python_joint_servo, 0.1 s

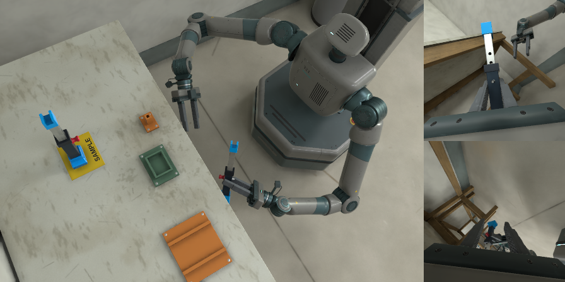R joints 45 60 -36 115 -84 54 -62, 615 -211 424, 40 76 -51, -83 7 -55, 57. L joints 24 30 -27 105 -59 28 67, 650 60 420, 46 -85 25, -60 -51 -62, 30. Torso joints 82. Base. Camera 1060 330 1914, -29 -27 -92, -77 64 6
right.servo_j([0.785, 1.040, -0.629, 2.013, -1.469, 0.947, -1.087])
right.gripper.move(0.057)
left.servo_j([0.412, 0.520, -0.468, 1.841, -1.036, 0.487, 1.178])
left.gripper.move(0.030)
torso.move(0.082)
base.move(0.000, 0.000, 0.000)

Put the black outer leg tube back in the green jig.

right.servo_j([0.857, 0.998, -0.658, 2.003, -1.416, 1.041, -0.980])
left.servo_j([0.420, 0.519, -0.460, 1.821, -0.916, 0.592, 1.244])
left.gripper.move(0.019)
